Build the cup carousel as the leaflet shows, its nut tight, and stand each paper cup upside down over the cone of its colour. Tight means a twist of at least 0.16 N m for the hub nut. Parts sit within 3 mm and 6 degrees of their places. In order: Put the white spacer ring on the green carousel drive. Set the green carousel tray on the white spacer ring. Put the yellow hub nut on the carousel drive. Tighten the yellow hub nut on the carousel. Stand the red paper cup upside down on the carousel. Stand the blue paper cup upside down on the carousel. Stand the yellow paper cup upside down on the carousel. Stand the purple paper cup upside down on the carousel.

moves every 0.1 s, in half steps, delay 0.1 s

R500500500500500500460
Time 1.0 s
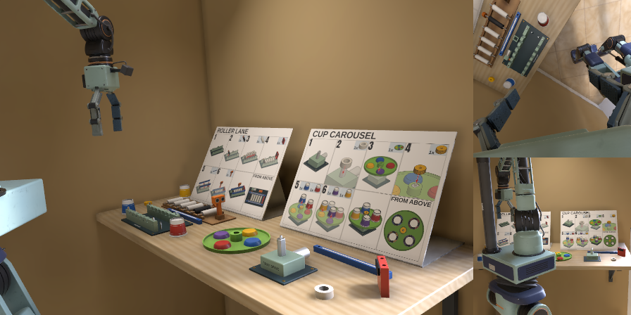C508 R410518540500600501492501400138e379415464

R515506488500500500460
R534516469500500500460
R558526450500500500460
R578534433500500500460
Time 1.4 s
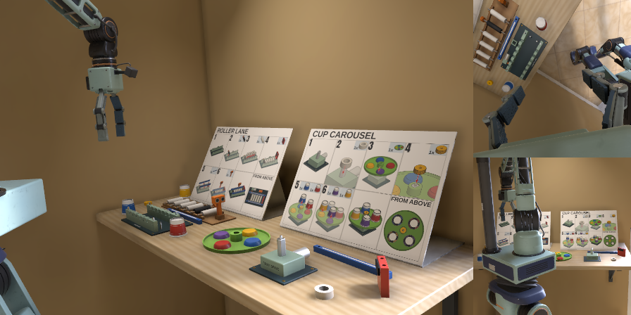C508 R417521533501600500492501400106e380414463

R587540426500500500460
R590542423500500500460
R587540424500500500471
R588538423
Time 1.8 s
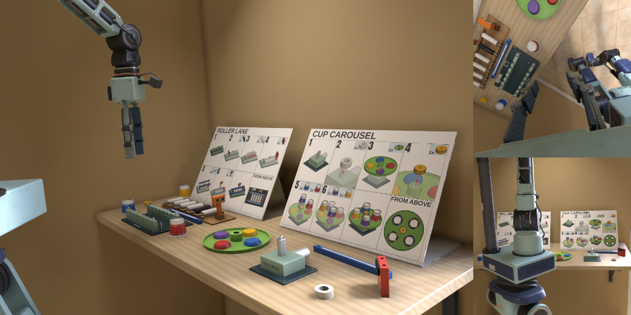C508 R436530517500600501492501400049e385415461

R588540423
R587540426
R588540423
R588540423
